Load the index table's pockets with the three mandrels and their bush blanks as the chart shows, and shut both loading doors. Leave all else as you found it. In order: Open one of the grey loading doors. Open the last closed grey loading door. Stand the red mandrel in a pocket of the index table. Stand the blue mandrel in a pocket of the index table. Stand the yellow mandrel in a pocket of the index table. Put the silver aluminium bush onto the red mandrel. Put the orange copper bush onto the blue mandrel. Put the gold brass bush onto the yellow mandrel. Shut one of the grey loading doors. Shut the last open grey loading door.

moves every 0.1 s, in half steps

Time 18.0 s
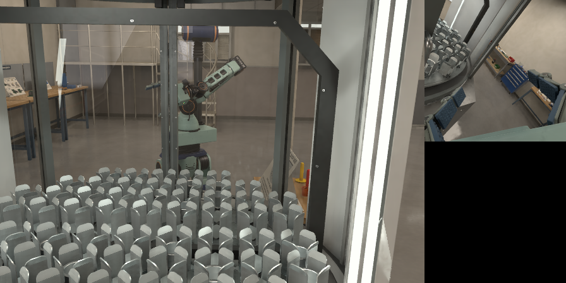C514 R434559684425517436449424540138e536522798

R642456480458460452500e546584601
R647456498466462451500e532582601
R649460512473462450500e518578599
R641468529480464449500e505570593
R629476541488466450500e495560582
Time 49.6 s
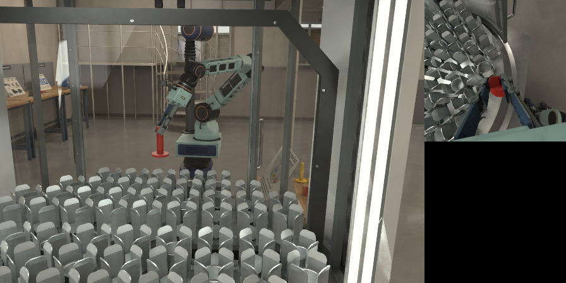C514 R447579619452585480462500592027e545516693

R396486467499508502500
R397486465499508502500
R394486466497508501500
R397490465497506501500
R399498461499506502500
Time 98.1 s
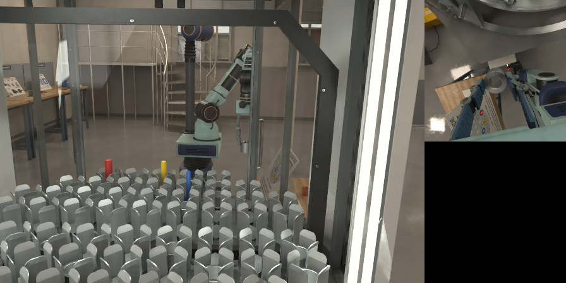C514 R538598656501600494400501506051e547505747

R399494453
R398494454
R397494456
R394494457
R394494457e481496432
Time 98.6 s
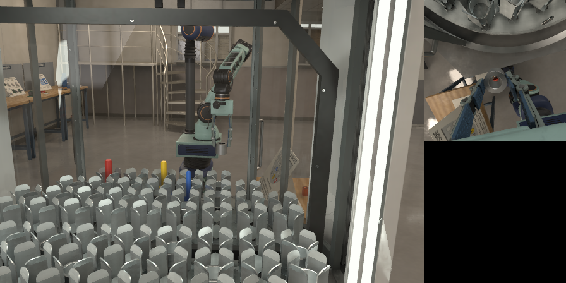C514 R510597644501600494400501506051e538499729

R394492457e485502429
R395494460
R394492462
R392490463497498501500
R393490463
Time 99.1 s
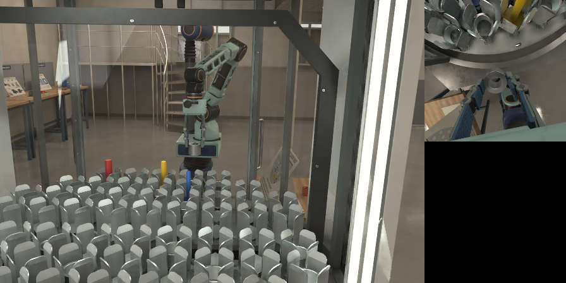C514 R481595632501600493400501505051e528498709

R395490464
R394488468498500504500
R391488469
R392486471
R393486474
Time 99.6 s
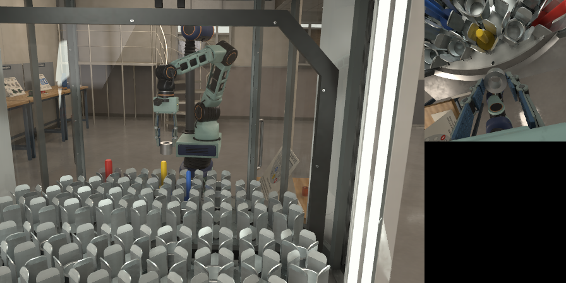C514 R452592623500600493400501505051e515503689

R390486475
R388484474
R390486475
R393486474499498502500
R392488471
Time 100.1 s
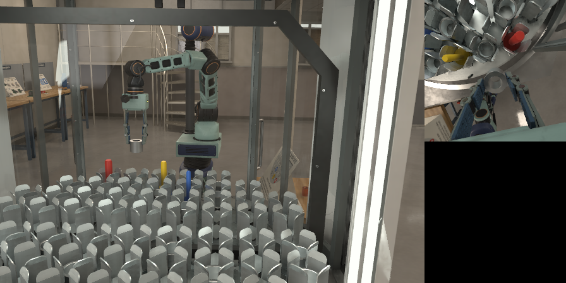C514 R422589616500600494400501504051e496512673

R395490469
R410494471
R431496477
R454496481
R473498487
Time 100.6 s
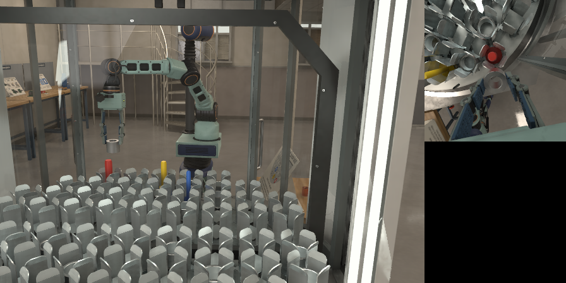C514 R403588609500600493400501504051e474524666

R488500492
hold
hold
hold
R499500478
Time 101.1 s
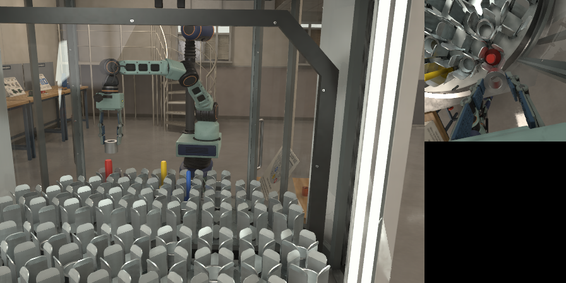C514 R402588608500600493400500504051e473525665

R498504453
R499508440
R499510446
R499512469
R501520489
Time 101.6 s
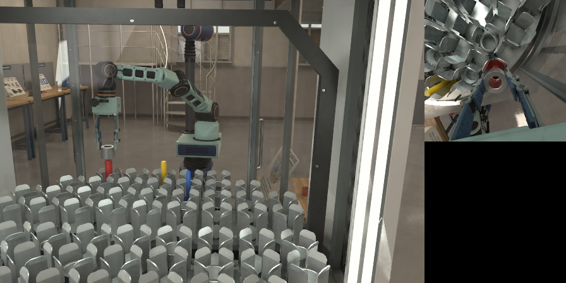C514 R402590596500600494400500504051e463536662

R501520498
R500516500
R500514500
R499516502
R499524502
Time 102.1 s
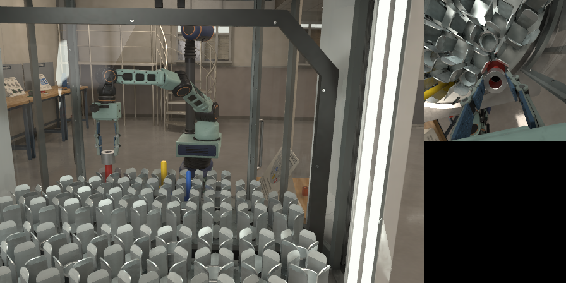C514 R402596596500600493400500504051e465536661

R500534500
R500540500
R500540500
R500546500
R500554500
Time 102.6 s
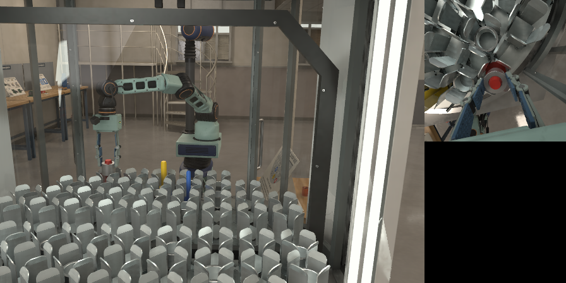C514 R402607596500600493400500504051e468538658

R500558500
R500556500
R500542500
R502530501
R501518498
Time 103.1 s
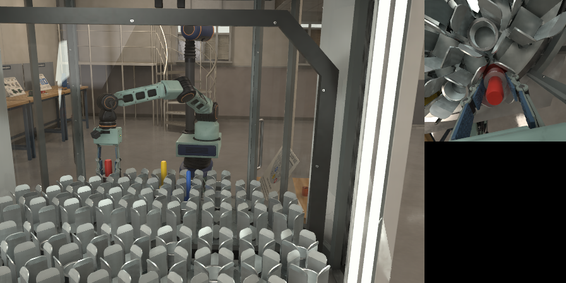C514 R401620596500600493400500504051e470542656

R503506499
hold
hold
hold
R501500498500500500515
R501500498500500500505
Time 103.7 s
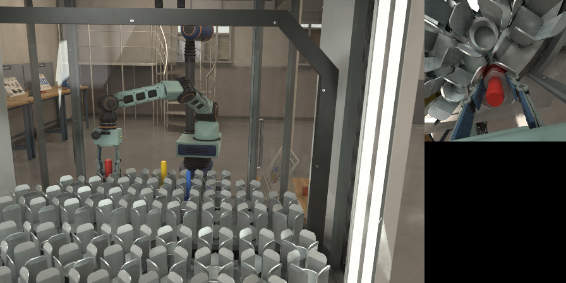C514 R402621596500600493400500504053e470542656

hold
hold
R501488498
R500468500
R501440498
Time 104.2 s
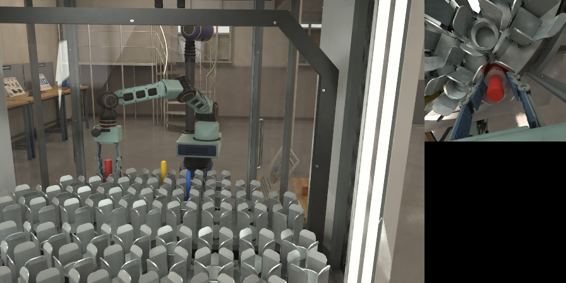C514 R402616596500600494400500504055e470541656

R501416498
R505402503
R515398509
R543420518503500499505
R578454528505500498500
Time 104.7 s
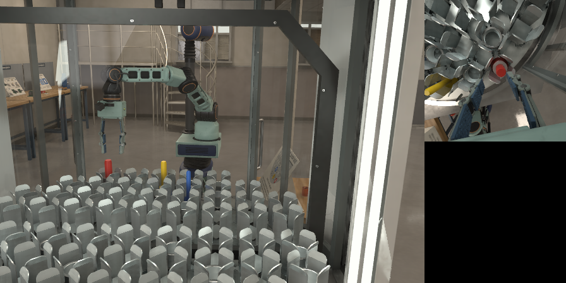C514 R408593598500600494400500504058e472532661

R600480536507502499503
R607488541509502500500
R606488543509502500500
R605490540509500500500
R582492532507500499500
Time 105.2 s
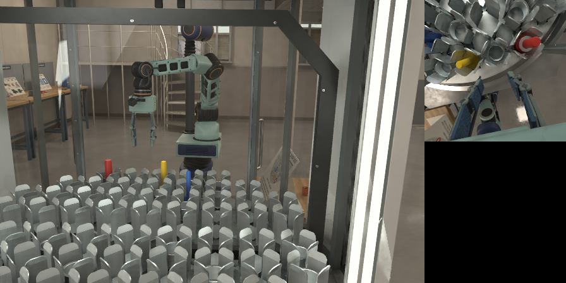C514 R436589609500600499400500505059e499517668

R539496516
R507502503504500497504
hold
hold
R500500500500500500497
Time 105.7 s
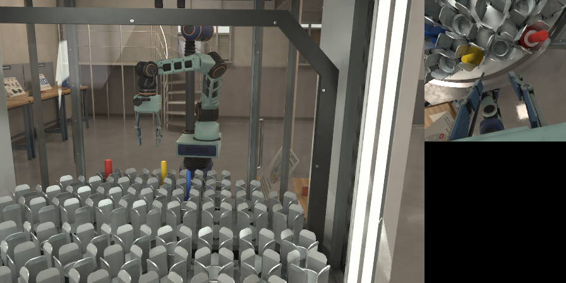C514 R439589611500600501400500505063e503516670

hold
hold
hold
R543494518504502500500
R587490536506502501500
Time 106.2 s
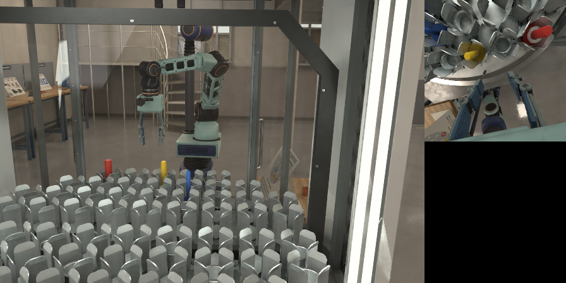C514 R442589612501600502400501506060e505515672

R608490544506502501500
R605494545504502500505
R602498546505500498500e557464571
R601498547
R602500550504500500497
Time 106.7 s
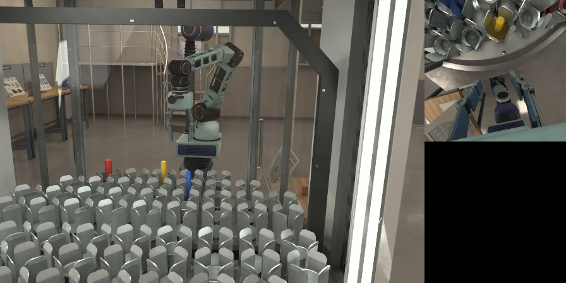C514 R472587626500600505400500507065e522505690

R602504550504500500500e554482569
R601506549e555492566
R602508552e567504564
R601508554e564508565
R599510553e553506571
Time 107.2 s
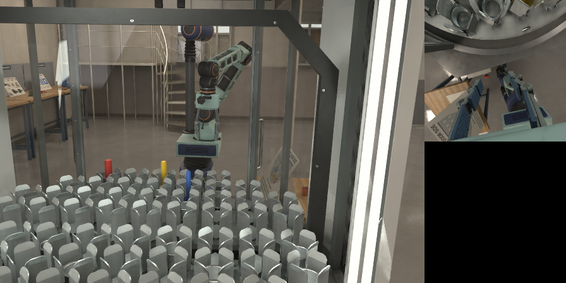C514 R497589639499600506400499507062e538503711

R599512553501498498500e544506576
R596512554501498498504
R597514557
R595516556500500500500
R595518556498500499497
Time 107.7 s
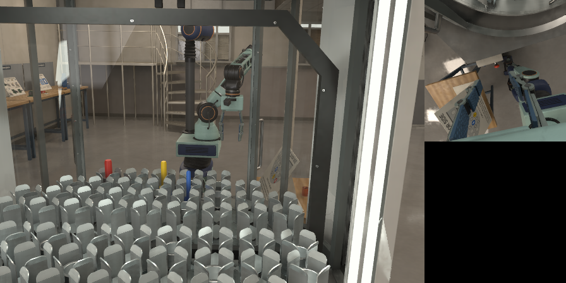C514 R523593655499600505400499506066e550506733

R593518557499498497500
R592516558499498497500
R594516559498498499500
R593518561498498499500
R591518560498498499500
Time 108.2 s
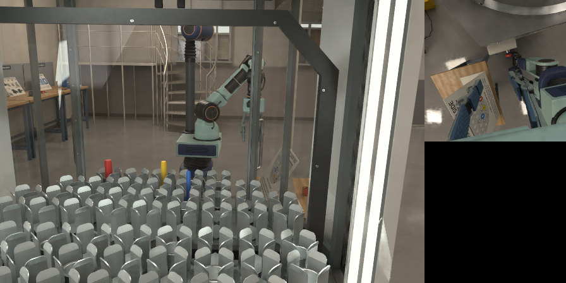C514 R551598673499600502400499504063e556515757

R588516561
R592518563499498497500
R589518564497498496500e490526564
R588518566496498498500e487526560
R588516568e490530555
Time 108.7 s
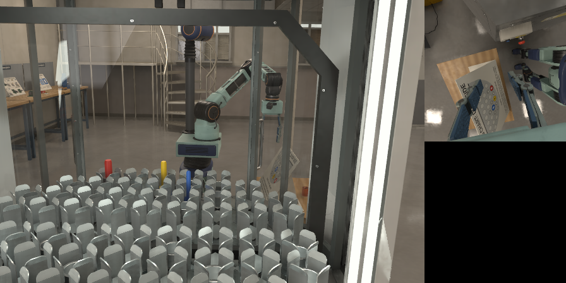C514 R574603691499600499400499503063e555524776

R588516568498498499500
R587518569498498499500
R582518569496498498500
R583516572
R582516574499498497500
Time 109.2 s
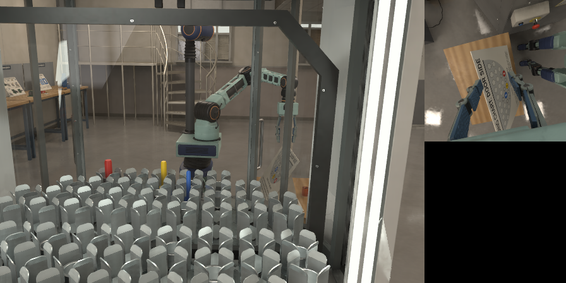C514 R597607711499600496400499501063e552533788

R581518573496498498500e498536532
R579518572496498498500e500538529
R580522575496498498500e503536521
R579528572e506536516
R575542566499498497500
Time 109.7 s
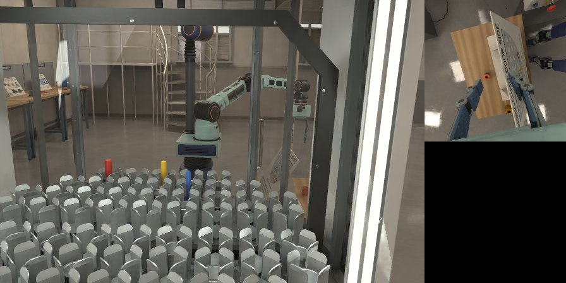C514 R618614731499600492400499500063e553544795

R569560561499498497500
R559576549499498497500
R548588538499500497500
R535598525499500497500e518558504
R524604515e516558503
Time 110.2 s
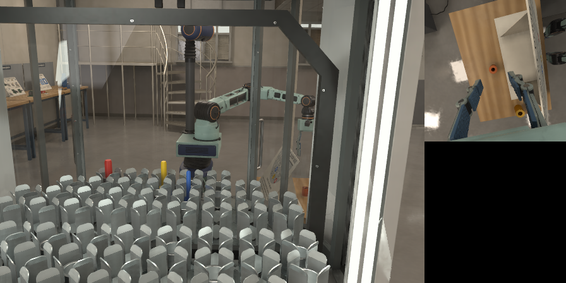C514 R631637743499599490400499499063e557558797

R516610508e515558501
R512606503e511556501
R508594502
R508572502
R504550502
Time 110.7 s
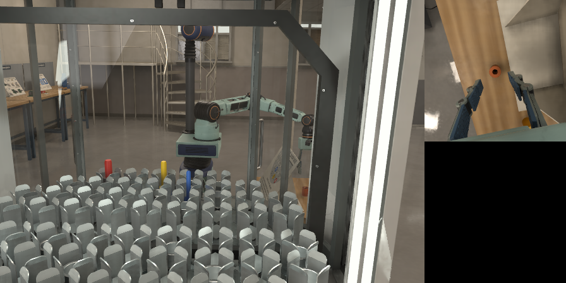C514 R634662744499600490400499499063e561572796

R502532501
R502514501
hold
hold
R499530497500498500500
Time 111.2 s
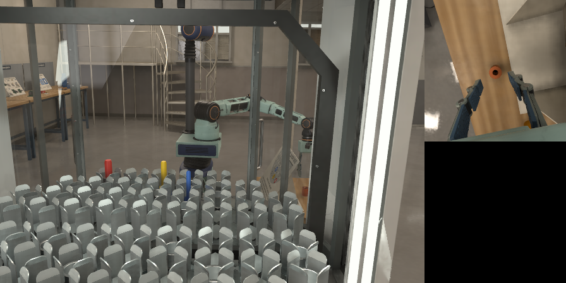C514 R634665744500600490400500499063e561574796

R500560496
R500572496
R500566496e506542492
R498548495e502536496
R500530496e502520496
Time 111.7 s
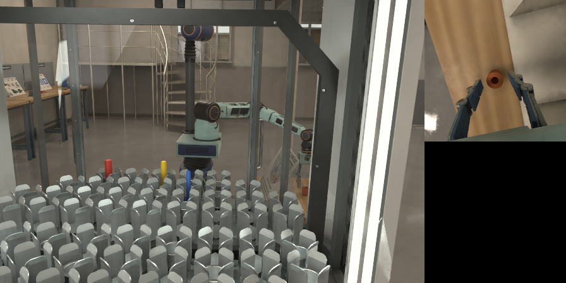C514 R634682743500600490400500499063e563583794

R500514500
R500506500
R500504500
hold
R500500500498500499460
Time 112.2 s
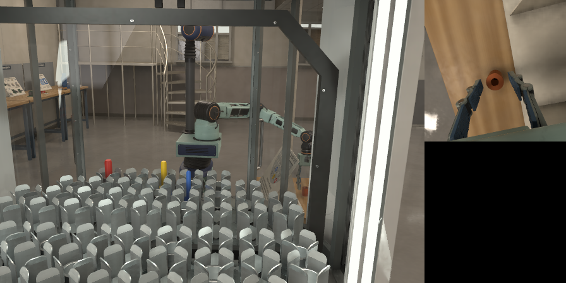C514 R634683743500600490400500499063e563584794

R500500500498500499460
R500500500500500500460
R500500500500500500460
R500500500500500500460
R500500500500500500490
